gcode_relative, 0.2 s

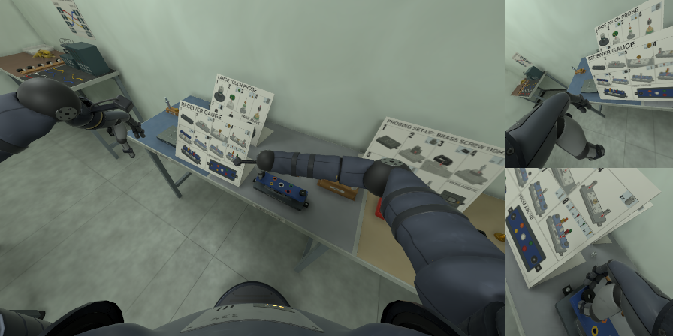R 602 -35 81, 0 0 -100, 100 -1 0, 30, tips 15 24 125, 24 69 125, 6 69 126, -10 40 66, -21 39 60. L 519 361 333, 0 -1 -100, -99 -17 0, 73, tips 15 -3 125, 24 -91 126, 6 -91 126, -10 -40 66, -21 -39 59. Base. Head 0 50. Camera 128 2 680, 64 0 -77, 0 -100 0

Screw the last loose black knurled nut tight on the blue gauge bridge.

T1 G91 G1 X0.0 Y0.0 Z0.0 A0.0 B0.0 C0.0 S29.7
T1 M100 (thumb) -0.5 -0.9 0.0
